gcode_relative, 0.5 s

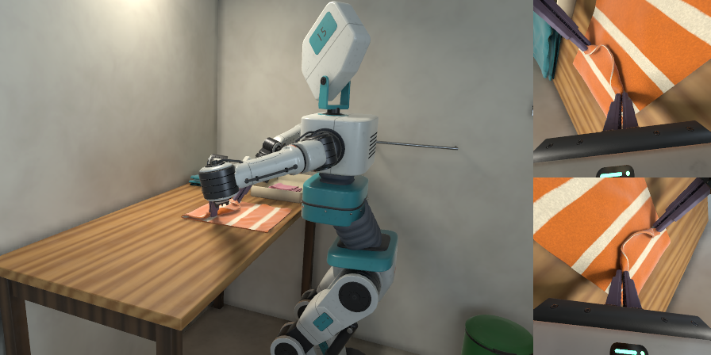R 454 -85 831, 35 49 -80, 66 47 58, 5. L 459 102 829, 35 -49 -80, -67 47 -58, 4. Base. Camera -223 1320 1290, 36 -91 -23, -93 -37 4

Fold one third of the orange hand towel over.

T1 G91 G1 X-1.3 Y0.3 Z0.0 A0.2 B0.1 C-0.2 S0.0
T2 G91 G1 X-5.1 Y-1.7 Z0.0 A0.0 B0.0 C0.0 S0.0
